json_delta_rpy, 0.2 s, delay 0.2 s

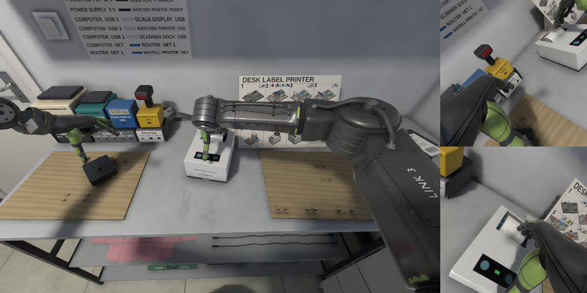R 568 39 954, 2 5 -100, 99 -17 1, 96, tips 15 -22 117, 21 118 117, 4 117 119, -12 115 117, -28 108 100. L 519 376 995, 6 -16 -98, -89 45 -13, 96, tips 15 12 123, 23 -106 124, 6 -106 125, -10 -40 66, -22 -39 60. Base. Head 0 43. Camera 106 3 1380, 72 0 -69, 0 -100 0

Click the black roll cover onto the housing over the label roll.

{"right": {"position": {"x": -10.3, "y": -35.4, "z": 14.7}, "rotation": {"roll": 1.3, "pitch": -2.4, "yaw": 2.2}, "grip": 0.92, "thumb": {"thumb_x": 0.0, "thumb_y": 9.7, "thumb_z": 0.8}, "index": {"index_x": 0.0, "index_y": -8.2, "index_z": 0.7}, "middle": {"middle_x": 0.0, "middle_y": -7.7, "middle_z": -0.2}, "ring": {"ring_x": 0.0, "ring_y": -9.1, "ring_z": 0.3}, "little": {"little_x": 0.6, "little_y": -14.7, "little_z": 2.9}}, "left": {"position": {"x": 7.0, "y": 23.4, "z": -26.7}, "rotation": {"roll": 3.0, "pitch": 0.7, "yaw": -6.2}}}
